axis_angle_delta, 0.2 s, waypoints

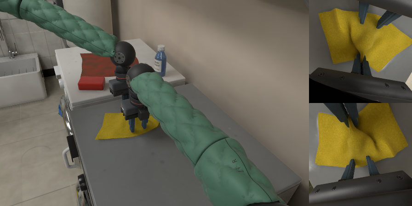R 635 382 22, -1 14 -99, 100 2 0, 34. L 637 484 31, 1 -15 -99, -100 -4 0, 4. Camera 409 -194 560, 36 73 -58, 90 -43 3

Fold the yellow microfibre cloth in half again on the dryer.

right position: 0.0 1.1 0.0; rotation: 0.44 -0.48 -0.76 0.6
left position: 0.0 1.2 -0.1; rotation: 0.61 0.01 -0.79 0.9; gripper: 0.0
